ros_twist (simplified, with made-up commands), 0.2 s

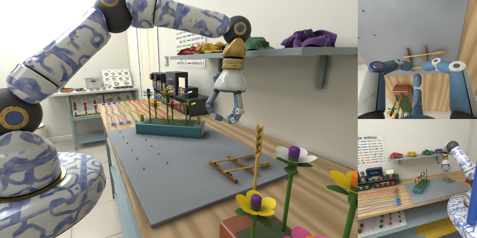R 584 -66 143, -9 -1 -100, 81 -59 -7, 24, tips 0 -20 133, 17 10 133, -17 10 133. Base. Camera 222 -549 323, 38 88 -28, 92 -40 -3

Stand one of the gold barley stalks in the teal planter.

twist: {linear: {x: -0.003, y: -0.063, z: -0.039}, angular: {x: -0.07, y: 0.02, z: -0.72}}
gripper: {position: 0.024}
thumb: {thumb_x: 0.000, thumb_y: 0.000, thumb_z: 0.000}
index: {index_x: 0.000, index_y: 0.000, index_z: 0.000}
middle: {middle_x: 0.000, middle_y: 0.000, middle_z: 0.000}
cmd_vel: {linear: {x: 0.000, y: 0.000}, angular: {z: 0.00}}
